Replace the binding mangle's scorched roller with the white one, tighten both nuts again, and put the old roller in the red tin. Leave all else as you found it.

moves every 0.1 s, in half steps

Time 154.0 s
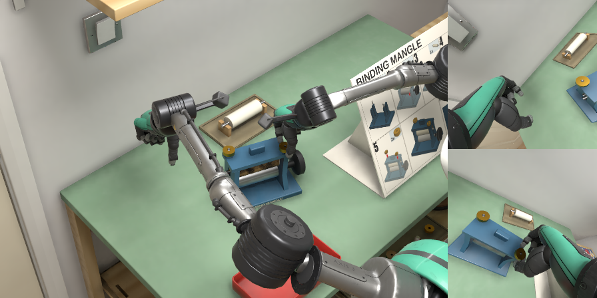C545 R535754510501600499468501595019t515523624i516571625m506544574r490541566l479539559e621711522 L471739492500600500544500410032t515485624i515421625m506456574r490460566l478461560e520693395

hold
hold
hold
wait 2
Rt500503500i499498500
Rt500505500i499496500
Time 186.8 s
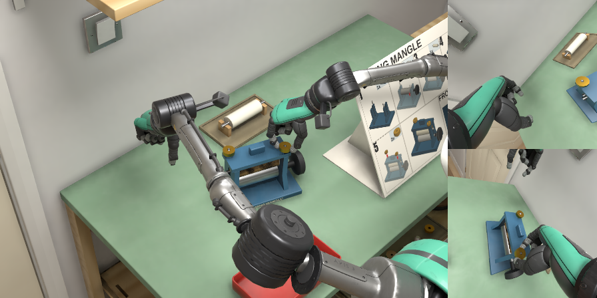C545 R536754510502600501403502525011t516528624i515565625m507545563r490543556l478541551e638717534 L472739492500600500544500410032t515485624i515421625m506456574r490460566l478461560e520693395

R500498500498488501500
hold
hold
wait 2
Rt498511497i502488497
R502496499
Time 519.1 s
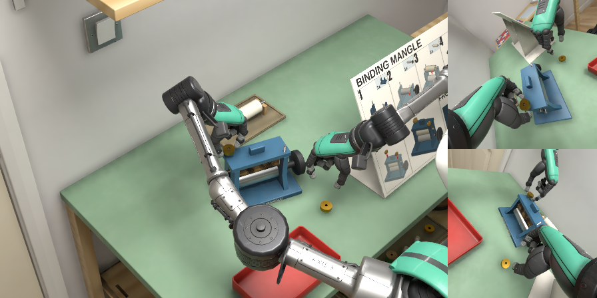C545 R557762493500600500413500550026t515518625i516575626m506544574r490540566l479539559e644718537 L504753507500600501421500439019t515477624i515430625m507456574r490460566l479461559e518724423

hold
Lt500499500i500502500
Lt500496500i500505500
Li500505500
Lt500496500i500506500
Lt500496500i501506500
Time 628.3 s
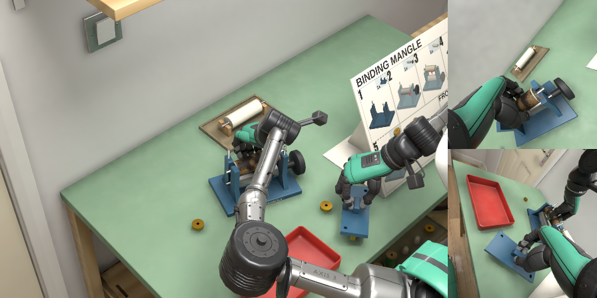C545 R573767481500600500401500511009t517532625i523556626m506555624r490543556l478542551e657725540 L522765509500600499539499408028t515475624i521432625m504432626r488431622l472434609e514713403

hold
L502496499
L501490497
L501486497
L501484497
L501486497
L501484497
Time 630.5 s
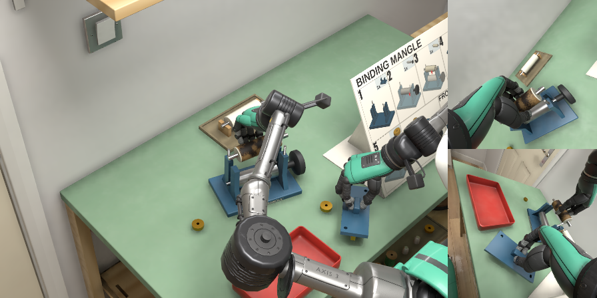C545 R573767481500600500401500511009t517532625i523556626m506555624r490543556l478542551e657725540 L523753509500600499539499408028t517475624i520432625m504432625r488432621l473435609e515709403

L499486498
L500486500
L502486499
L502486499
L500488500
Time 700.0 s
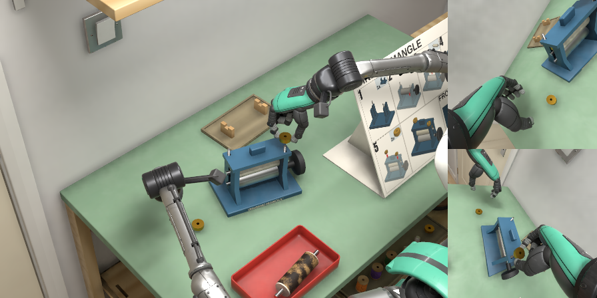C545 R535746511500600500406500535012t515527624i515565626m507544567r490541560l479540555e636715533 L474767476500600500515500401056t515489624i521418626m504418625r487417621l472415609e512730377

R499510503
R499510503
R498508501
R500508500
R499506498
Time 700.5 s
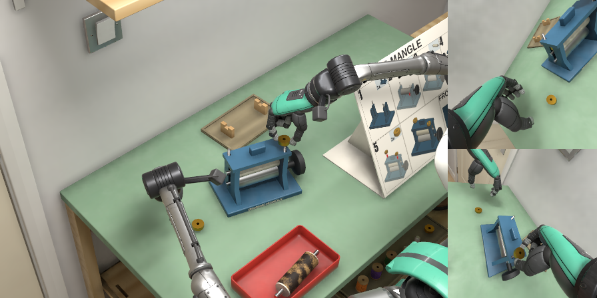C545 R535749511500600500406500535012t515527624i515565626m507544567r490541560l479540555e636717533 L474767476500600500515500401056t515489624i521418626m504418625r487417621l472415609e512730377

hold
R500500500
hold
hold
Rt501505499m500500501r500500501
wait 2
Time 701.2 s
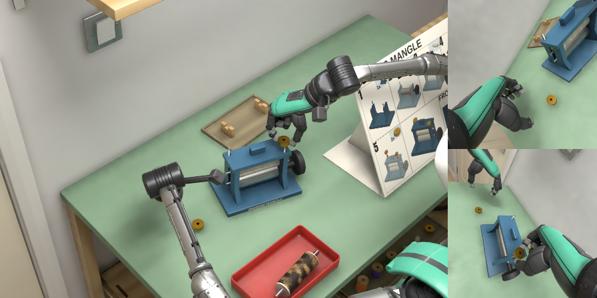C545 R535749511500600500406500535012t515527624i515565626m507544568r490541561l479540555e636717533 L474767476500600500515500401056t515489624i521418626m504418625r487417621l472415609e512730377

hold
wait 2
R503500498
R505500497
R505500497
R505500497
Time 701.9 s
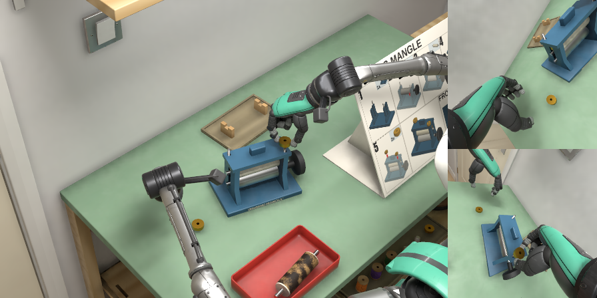C545 R535749511500600500406500535012t515527624i515565626m507544568r490541561l479540555e637717534 L474767476500600500515500401056t515489624i521418626m504418625r487417621l472415609e512730377

hold
R502502499
R502502499
R502502499
R503502501
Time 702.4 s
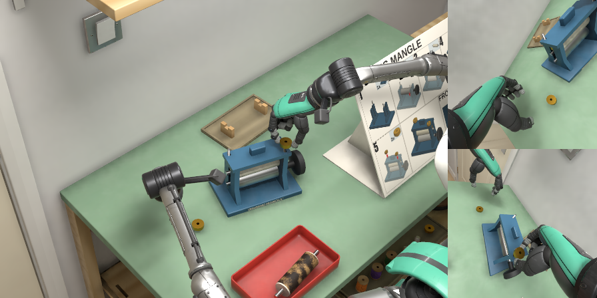C545 R536750510500600500406500535012t515527624i515565626m507544568r490541561l479540555e637717534 L474767476500600500515500401056t515489624i521418626m504418625r487417621l472415609e512730377

R501504502
R500498500
hold
hold
R502498499
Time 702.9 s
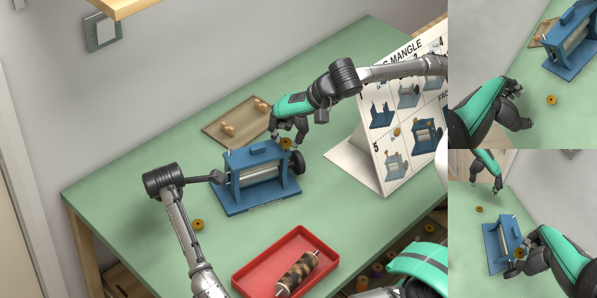C545 R536750511500600500406500535012t515527624i515565626m507544568r490541561l479540555e637717534 L474767476500600500515500401056t515489624i521418626m504418625r487417621l472415609e512730377

hold
hold
hold
hold
R502500499
hold
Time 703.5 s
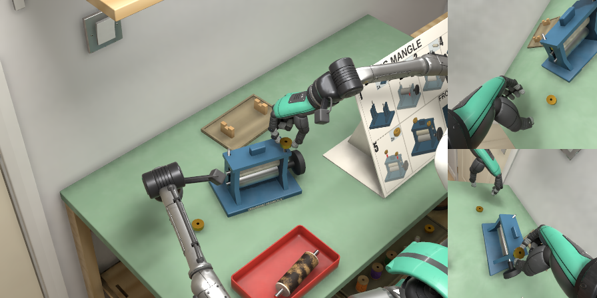C545 R536750510500600500406500535012t515527624i515565626m507544568r490541561l479540555e637717534 L474767476500600500515500401056t515489624i521418626m504418625r487417621l472415609e512730377

hold
R503502501
hold
R502502499
R502498499t500506499i501492498
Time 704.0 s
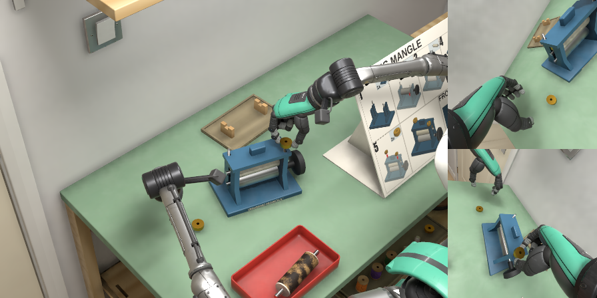C545 R536750510500600500406500535012t515528624i515566626m507544568r490541561l479540555e637717534 L474767476500600500515500401056t515489624i521418626m504418625r487417621l472415609e512730377

hold
hold
Rm500500499r500500499l500500499
hold
hold
Rt500504499i500493498
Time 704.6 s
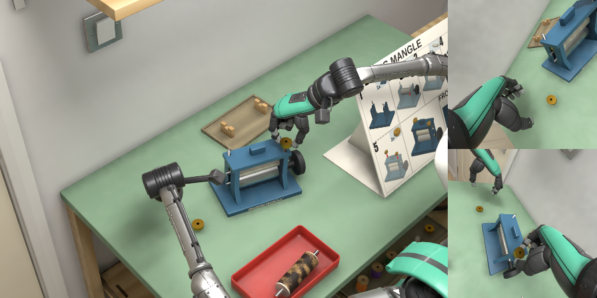C545 R536750511500600500406500535012t515528624i515565626m507544567r490541560l478540554e637717534 L474767476500600500515500401056t515489624i521418626m504418625r487417621l472415609e512730377

R502498499
R503498498
hold
R503498498
hold
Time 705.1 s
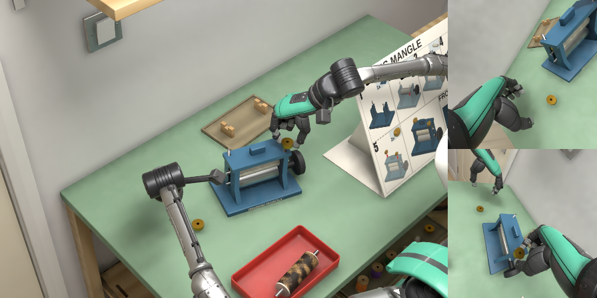C545 R537750510500600500406500535012t515527624i515565625m507544567r490541560l478540554e637717534 L474767476500600500515500401056t515489624i521418626m504418625r487417621l472415609e512730377

R500500500
hold
R500502500
hold
hold
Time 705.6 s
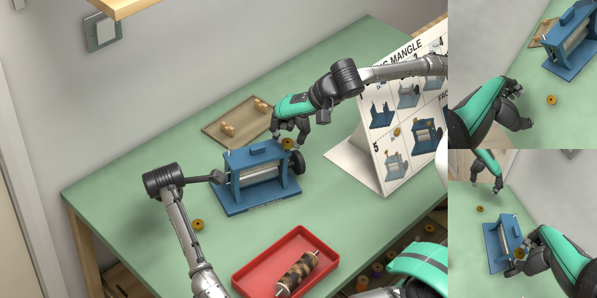C545 R537750510500600500406500535012t515526624i515564625m507544567r490541560l478540554e637717534 L475767476500600500515500401056t515489624i521418626m504418625r487417621l472415609e512730377

R502502499
hold
R501504497
hold
R500502500t501506499i501497499m500500501l501500501
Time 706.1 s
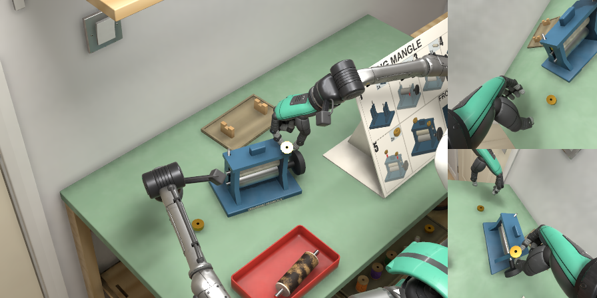C545 R537751510500600500406500535007t515530624i516560624m507543567r490541560l478540554e637718534 L474767476500600500515500401056t515489624i521418626m504418625r487417621l472415609e512730377

R500500500t500503500i500499500r500500501
R500502500t500502500i500499500
R500498500t499500501i499501501m499500507r500499506l500499505
Rt500502501i500499501
Rt500503501
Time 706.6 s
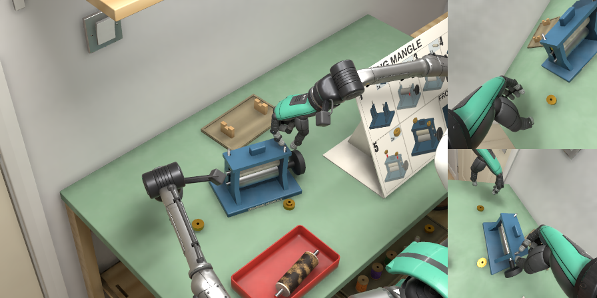C545 R537751510500600500406500535004t515533624i516560625m506543573r490540565l479539559e637718534 L474767476500600500515500401056t515489624i521418626m504418625r487417621l472415609e512730377

R502500499t500505500i500497500
Rt500505500i501496500
Rt500505500
Rt500505500i500501500
Rt500502500i500498500
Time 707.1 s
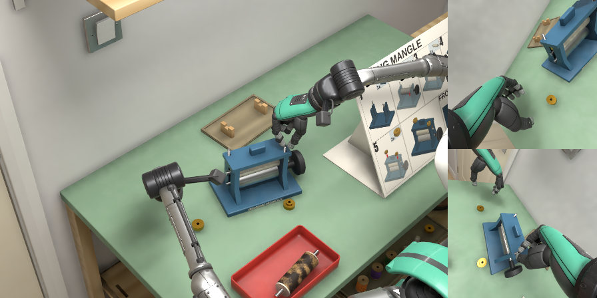C545 R537751510500600500406500535000t515540625i516558626m506543575r490540566l479539560e638718534 L474767476500600500515500401056t515489624i521418626m504418625r487417621l472415609e512730377

Rt500504498i500494498m500500499r500500499l500500499
Rt500505497i501491497m501500497r500500497l500500497
hold
Rt500504499i501492498m500500497r500500497l501500497
Rm500500497r500500497l501501498
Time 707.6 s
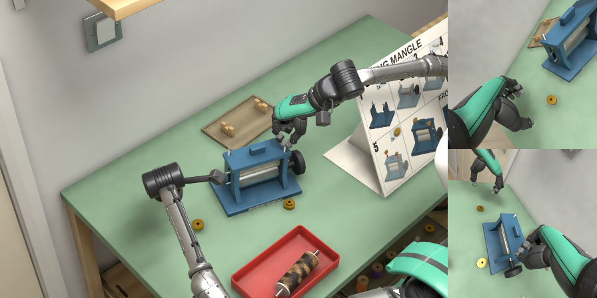C545 R537751510500600500407500535000t515543623i516555625m506544571r490540562l479539556e637718534 L474767476500600500515500401056t515489624i521418626m504418625r487417621l472415609e512730377

Rt500505499i501492498m500500497r500500497l501501498
Rm500500497r500500497l500500498
Rt500506498i501492497m500500497r500500497l500500498
Rt501506498m500500497l500500498
R502500499t501505498
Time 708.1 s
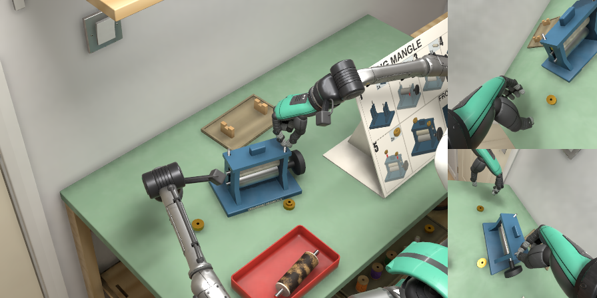C545 R537751510500600500406500535000t515544623i516554625m506544566r490540558l479540553e637717534 L474767476500600500515500401056t515489624i521418626m504418625r487417621l472415609e512730377

R502488499t501501499i501496498m500500501r500500501l500500501
R502478499t500496500i500500499m500500505r500499503l501498503
R501478497t500488501i499509501m500500504r500501505l500499505
R502484492502498499500t499493501i499505501r500500504
R503490482508494497500t500490501i499509501m500500502
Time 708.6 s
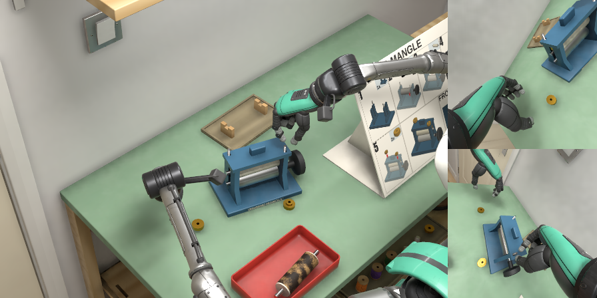C545 R537747509501600501406500534003t515534624i516560626m507544570r490540563l479539557e637716534 L474767476500600500515500401056t515489624i521418626m504418625r487417621l472415609e512730377

R506492472514490496500t500497500i500503500m500500502r500500502l500500502
R508494467517488494500t500492500i499507500m500500502r500500502
R508496467520486495500t500489500i500511500m500500502
R505502471520484495500t500486500i500514500
R504506476518484496500i500510500
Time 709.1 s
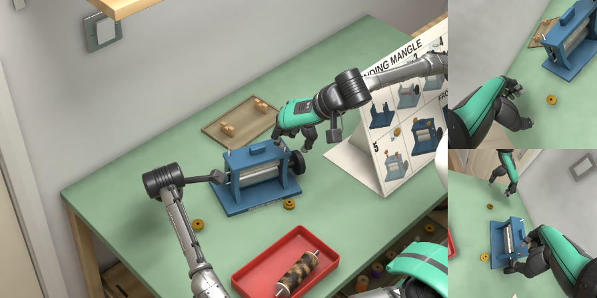C545 R539746502504598518403500523025t515519624i515575626m507544574r490540565l479539559e634712531 L474767476500600500515500401056t515489624i521418626m504418625r487417621l472415609e512730377

R503512479517484497500
R505516478517484497500
R506520480520482497500
R507524481520482497500
R506526482521480499500
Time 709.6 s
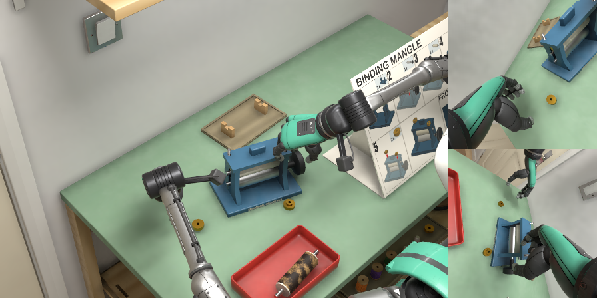C545 R540751497503594535400500507029t515516624i515577626m507544574r490540565l479539559e632711530 L474767476500600500515500401056t515489624i521418626m504418625r487417621l472415609e512730377

R504530483521480499500
R503532486519482500500
R503534489519482500500
R503532489520480502500
R501530490521480503500
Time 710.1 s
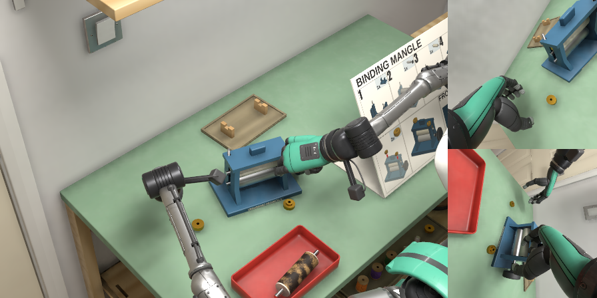C545 R540759495494585552401500489029t515516624i515577626m507544574r490540565l479539559e631712530 L474767476500600500515500401056t515489624i521418626m504418625r487417621l472415609e512730377

R501532490522480505500
R502534492521478508500
R503534493520478509500
R501534494519480507500
R501534494515484505500
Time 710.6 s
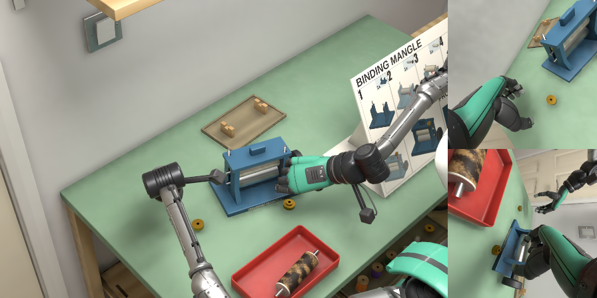C545 R540768493478574564404498471029t515516624i515577626m507544574r490540565l479539559e631714530 L475767476500600500515500401056t515489624i521418626m504418625r487417621l472415609e512730377

R501534497509488504500
R500532500505494504500
R500532500
R500532500
R498530501
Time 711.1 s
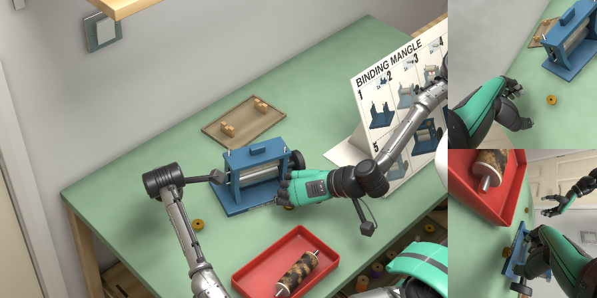C545 R539777493474571566406497467029t515516624i515577626m507544574r490540565l479539559e630719531 L474767476500600500515500401056t515489624i521418626m504418625r487417621l472415609e512730377

R499526503
R499522503
hold
R500504500
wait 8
Rt500503500i500497500
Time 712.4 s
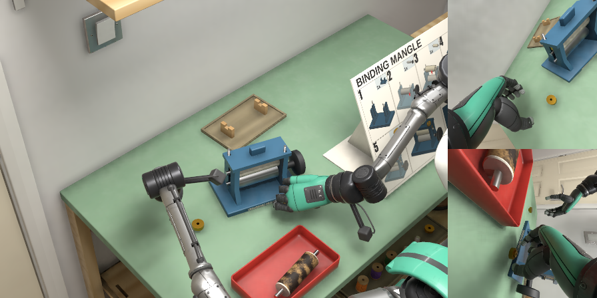C545 R539781494474571565406497467029t515516624i515577626m507544574r490540565l479539559e629721531 L474767476500600500515500401056t515489624i521418626m504418625r487417621l472415609e512730377

R500502500t500508499i500493499m500500498r500501499l500501499
R501504502t500503500i500498500m500500501r500501501l500501500
R501506502t500499500i500501500l500500501
R500506500
R500506500
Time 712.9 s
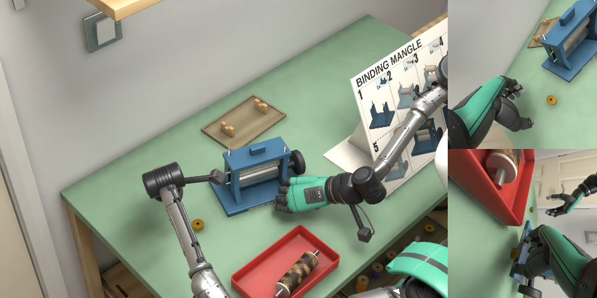C545 R539782494474571565406497467026t515519624i515575625m507544575r490541566l479539560e629722531 L474767476500600500515500401056t515489624i521418626m504418625r487417621l472415609e512730377

R502506499
R503506501
R503506501
hold
R500502500
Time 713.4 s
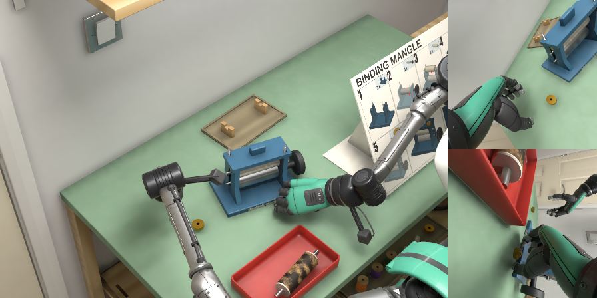C545 R539783494474571565406497467026t515518624i515575625m507544575r490541566l479539560e629723531 L474767476500600500515500401056t515489624i521418626m504418625r487417621l472415609e512730377

R500502500
hold
R501502497
hold
R500502500
hold
R501502502
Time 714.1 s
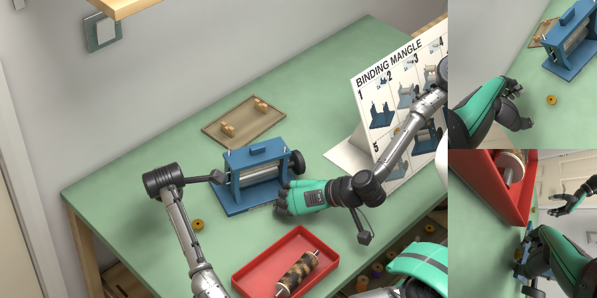C545 R539784494474571566406497467026t514518624i515575625m507544575r490541566l479539560e629723531 L474767476500600500515500401056t515489624i521418626m504418625r487417621l472415609e512730377

hold
R500504500
Rt502500501
R500500500
R501498502
Rt504500500
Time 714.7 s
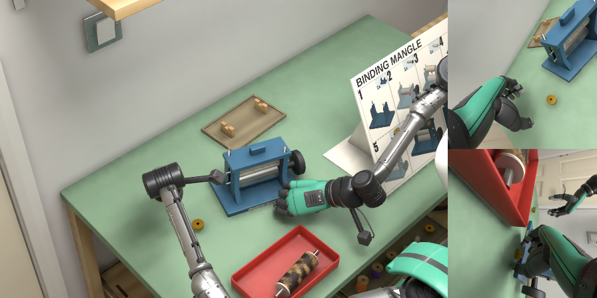C545 R539784494475571566406497467026t514519625i515575625m507544575r490541566l479539560e629723531 L474767476500600500515500401056t515489624i521418626m504418625r487417621l472415609e512730377

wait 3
R500502500t502501500i500498500
R502504499t501504500i500496500m500500499r500500499l500500499
Rt501509499i500492499m500500497r500500497l500500498
Rt502510499i501492499l501500497
Rt503510499i501493499m500500497r500500497
